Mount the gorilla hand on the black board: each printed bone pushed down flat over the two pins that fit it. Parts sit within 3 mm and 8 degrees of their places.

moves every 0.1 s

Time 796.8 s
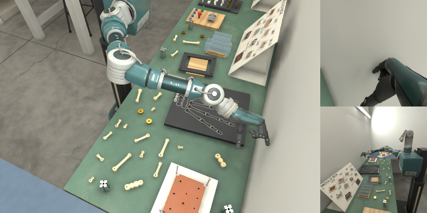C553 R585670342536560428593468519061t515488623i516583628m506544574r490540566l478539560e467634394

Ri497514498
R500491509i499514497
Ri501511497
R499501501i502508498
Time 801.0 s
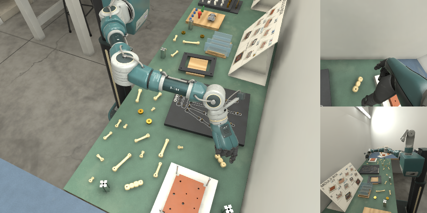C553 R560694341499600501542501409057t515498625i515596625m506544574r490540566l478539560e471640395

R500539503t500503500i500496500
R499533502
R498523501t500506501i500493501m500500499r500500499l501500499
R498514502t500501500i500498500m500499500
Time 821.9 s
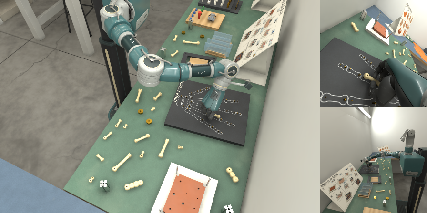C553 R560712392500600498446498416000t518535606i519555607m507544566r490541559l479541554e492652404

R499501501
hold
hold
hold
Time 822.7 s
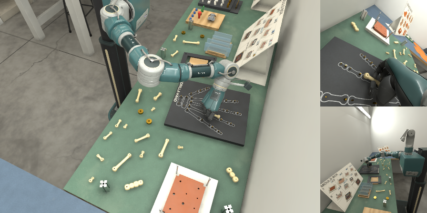C553 R560713393499600498446498416000t518535606i519555607m507544566r490541559l479541554e492652404

hold
R499499501
hold
hold
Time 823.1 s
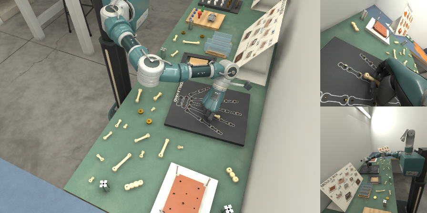C553 R560713392500600498446498416000t518535606i519555607m507544566r490541559l479541554e492652404

R500501502
R499503502499500499500
R499504502
R499503501499500499500
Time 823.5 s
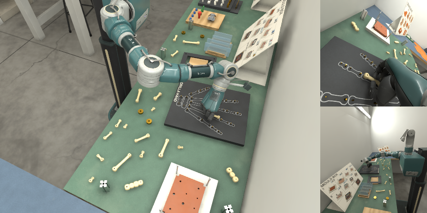C553 R560714393500600498446498416000t518535606i519555607m507544566r490541559l479541554e492653404

R499502501
hold
hold
hold
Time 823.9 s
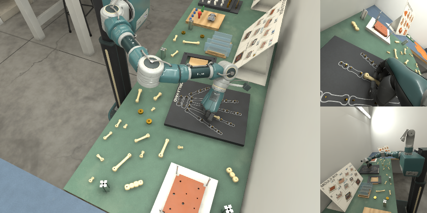C553 R560715392501600497446498416000t518535606i519555607m507544566r490541559l479541554e492653404

Rt500501500i500498499
Rt499500500i500499500
Rt500499500i500501500
Rt500498500i500502500
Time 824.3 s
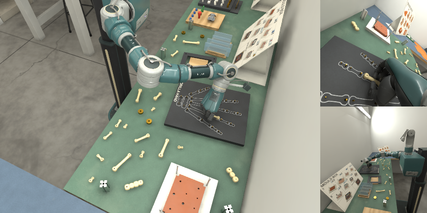C553 R560715392501600497446498416001t518534606i519556608m507544566r490541559l479541554e492653404

Rt500498500i500503500
Rt500497500i500503500
Rt500499500i499504500m500500502r500500502l500500502
Rt500501500m500500505r500500503
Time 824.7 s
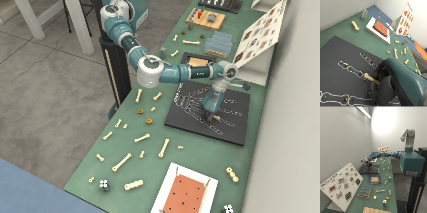C553 R559715392501600497446498416005t518532606i519560608m507544567r490541561l478540555e492653404

Rt500501500m500500506r500500504l500500503
Rm500500505
R499495501r500500502l500500502
R499490501r500500502
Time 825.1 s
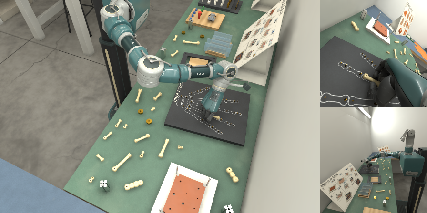C553 R559714392501600497446498416005t518532606i518561608m507543573r490541564l478540558e492653404

R491484494500494500500m499500501
R477481482501484500500l500499501
R461483467501473500500r500500501e438485472
R451492456501465500500e419486472
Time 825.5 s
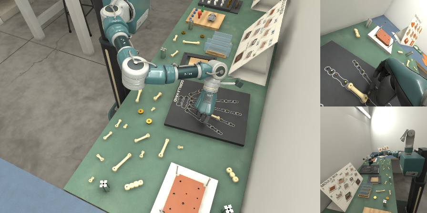C553 R549708383501600498470499405005t518532606i518561608m506543574r490540566l478540559e478648397

R447499452500461500500l501499501e410492480
R447501453500459500500e407496489
R446499453500459500500
R445498452500459500500
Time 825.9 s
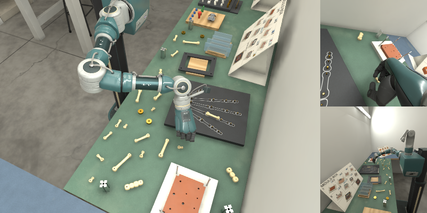C553 R527708363501600500526500403005t518532606i518561608m506543574r490540566l479539560e442646392

R447499454500461500500
R452502459500465500500
R457504463500468500500
R462504465500471500500
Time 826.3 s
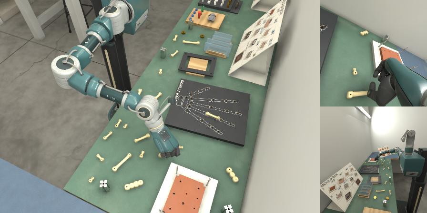C553 R508709347500600501568501427005t518532606i518561608m506543574r490540566l479539560e418646398

R465504467500473500500
R467505470499474500500
R468505472499475500500
R472504477499478500500
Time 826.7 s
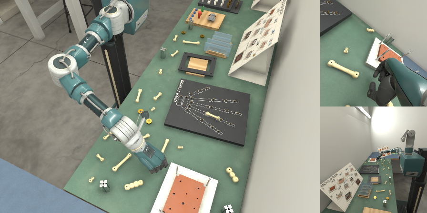C553 R495712334500600501589501455005t518532606i518561608m506543574r490540566l479539560e415646399

R480502484499484500500
R488500492499490500500
R494499498
R498499501500498500500
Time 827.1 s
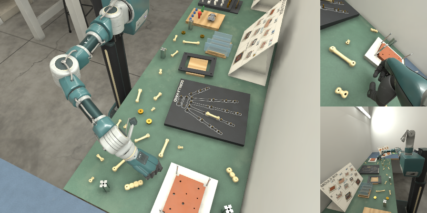C553 R491712330500600500594500466005t518532606i518561608m506543574r490540566l479539560e416646399

hold
hold
R499499502i500501500
R492496500500501500500t499495501i499505500
R483492498500503500500
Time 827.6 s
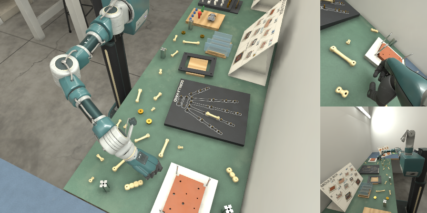C553 R490712330500600500594500466007t518531607i518563608m506543574r490540566l479539560e416646399

R466487496500505500500t500497500
R451484495500506500500
R439482494500508500500
R435481493500509500500
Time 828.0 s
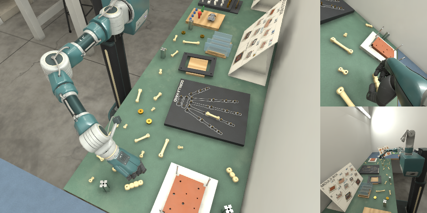C553 R472706328500600500591500458012t517528607i517566608m506543574r490540566l479539560e406645404

R434482491500509500500
R435486490500509500500
R439501493500508501500
R446515496500507501500
